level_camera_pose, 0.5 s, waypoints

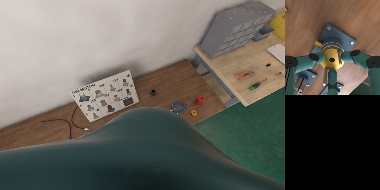R -337 880 30, 0 100 0, 44 0 -90, 34, tips 0 -24 151, 23 13 151, -22 13 151. Base. Camera 948, 0 90 44, 100 0 0
R416720257500600500544500410034t500500500i500500500m500500500 B500500500

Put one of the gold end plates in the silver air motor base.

R416720257500600500544500410045t500490501i507504501m493504501
